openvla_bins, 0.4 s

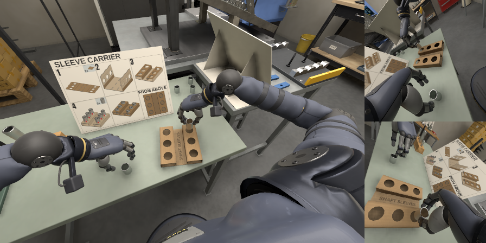R 31 -1 582, 0 63 77, -96 -21 18, 22, tips 15 29 124, 24 66 125, 6 66 125, -10 42 56, -22 42 51. L -201 133 481, 0 64 77, -72 53 -44, 48, tips 15 -16 124, 24 -78 125, 6 -79 126, -10 -40 66, -22 -39 60. Base. Camera 535, 0 -64 -77

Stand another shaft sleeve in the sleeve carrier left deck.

129 135 135 128 128 128 19 128 128 128 128 128 128 128 128 128 128 128 128 128 128 128 128 138 140 130 128 128 127 128 128 128 128 128 128 128 129 127 128 128 128 128 128 128 128 128 128
